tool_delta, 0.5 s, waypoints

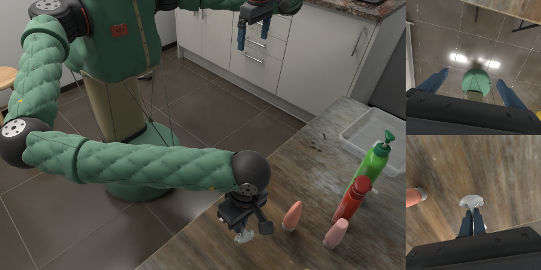R 89 649 354, 0 100 0, -79 0 -61, 5. L 166 428 903, 0 100 0, -72 0 -69, 110. Camera 1461, 0 69 72, 100 0 0

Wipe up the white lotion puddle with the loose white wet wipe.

R513509530500500500498 L500500500
